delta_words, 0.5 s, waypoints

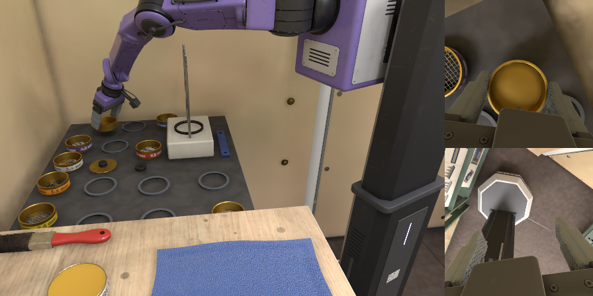R 311 213 1107, 0 100 0, 66 0 75, 94. L -404 503 1091, -38 90 21, 48 0 87, 77. Base. Camera 1339, 0 49 87, 100 1 0

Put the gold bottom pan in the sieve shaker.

R right 1 tipaway 0 L right 108 up 66 near 46 tipnear 2 ccw 12 tipright 6 close 11 B500500500
